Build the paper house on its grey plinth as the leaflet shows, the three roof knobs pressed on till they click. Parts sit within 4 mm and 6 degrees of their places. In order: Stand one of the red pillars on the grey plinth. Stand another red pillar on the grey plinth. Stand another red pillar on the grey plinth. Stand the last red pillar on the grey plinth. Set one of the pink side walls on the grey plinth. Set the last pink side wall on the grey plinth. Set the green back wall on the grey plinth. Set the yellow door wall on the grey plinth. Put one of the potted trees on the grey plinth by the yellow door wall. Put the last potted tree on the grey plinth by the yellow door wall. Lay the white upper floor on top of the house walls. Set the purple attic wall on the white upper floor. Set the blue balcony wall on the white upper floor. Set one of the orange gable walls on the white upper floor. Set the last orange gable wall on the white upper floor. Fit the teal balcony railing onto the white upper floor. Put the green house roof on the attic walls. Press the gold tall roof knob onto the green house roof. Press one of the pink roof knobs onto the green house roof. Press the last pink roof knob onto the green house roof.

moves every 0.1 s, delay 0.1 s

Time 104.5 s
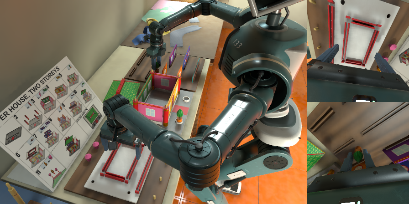C541 R505678529505600502561495579028e567606562 L467674378502600495406504533110e523607326

hold
hold
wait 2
R499494500
R499486500
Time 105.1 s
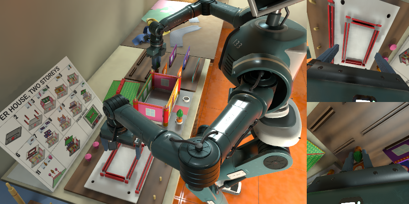C541 R506677528505600502561495579025e567606562 L467674378502600495406504533110e523607326

R502473496
R507463490500499500500
R512459481500497500500e505479502
R517461473500495500500
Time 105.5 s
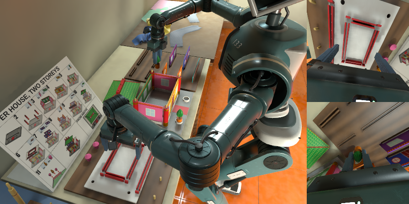C541 R507665526505600502560496580025e568602562 L467674378502600495406504533110e523607326

R521467466500494500500
R523473460500493499500
R525478458500492499500
R526481457500492499500
